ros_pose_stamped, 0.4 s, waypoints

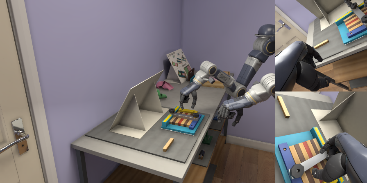R 528 25 117, 1 0 -100, 96 29 0, 26, tips 15 18 125, 15 75 125, 7 44 74, -10 40 66, -21 39 60. L 374 258 146, 17 -2 -99, -98 14 -17, 26, tips 15 -19 124, 15 -75 125, 7 -44 74, -10 -40 66, -22 -39 59. Base. Camera 617 1178 596, 15 -94 -32, -99 -15 -4
right_pose: {position: {x: 0.5279, y: 0.0248, z: 0.1168}, orientation: {x: 0.594, y: 0.805, z: 0.000, w: 0.004}}
right_gripper: {position: 0.0264}
right_thumb: {thumb_x: 0.0146, thumb_y: 0.0182, thumb_z: 0.1247}
right_index: {index_x: 0.0153, index_y: 0.0754, index_z: 0.1254}
right_middle: {middle_x: 0.0066, middle_y: 0.0438, middle_z: 0.0742}
right_ring: {ring_x: -0.0098, ring_y: 0.0403, ring_z: 0.0659}
right_little: {little_x: -0.0213, little_y: 0.0389, little_z: 0.0596}
left_pose: {position: {x: 0.3740, y: 0.2584, z: 0.1461}, orientation: {x: -0.654, y: 0.752, z: -0.065, w: 0.056}}
left_gripper: {position: 0.0261}
left_thumb: {thumb_x: 0.0150, thumb_y: -0.0185, thumb_z: 0.1242}
left_index: {index_x: 0.0152, index_y: -0.0754, index_z: 0.1251}
left_middle: {middle_x: 0.0066, middle_y: -0.0437, middle_z: 0.0741}
left_ring: {ring_x: -0.0100, ring_y: -0.0405, ring_z: 0.0657}
left_little: {little_x: -0.0216, little_y: -0.0394, little_z: 0.0595}
base: {forward: 0.0000, left: 0.0000, turn_left: 0.000}

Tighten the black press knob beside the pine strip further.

right_pose: {position: {x: 0.5704, y: 0.0109, z: 0.1168}, orientation: {x: 0.356, y: 0.934, z: 0.004, w: 0.002}}
right_gripper: {position: 0.0267}
right_thumb: {thumb_x: 0.0143, thumb_y: 0.0183, thumb_z: 0.1248}
right_index: {index_x: 0.0159, index_y: 0.0752, index_z: 0.1255}
right_middle: {middle_x: 0.0066, middle_y: 0.0439, middle_z: 0.0733}
right_ring: {ring_x: -0.0099, ring_y: 0.0403, ring_z: 0.0654}
right_little: {little_x: -0.0207, little_y: 0.0395, little_z: 0.0589}
left_pose: {position: {x: 0.3736, y: 0.2586, z: 0.1463}, orientation: {x: -0.654, y: 0.752, z: -0.065, w: 0.056}}
left_gripper: {position: 0.0267}
left_thumb: {thumb_x: 0.0152, thumb_y: -0.0185, thumb_z: 0.1242}
left_index: {index_x: 0.0148, index_y: -0.0756, index_z: 0.1249}
left_middle: {middle_x: 0.0066, middle_y: -0.0437, middle_z: 0.0742}
left_ring: {ring_x: -0.0100, ring_y: -0.0405, ring_z: 0.0648}
left_little: {little_x: -0.0212, little_y: -0.0393, little_z: 0.0589}
base: {forward: 0.0002, left: 0.0000, turn_left: 0.000}
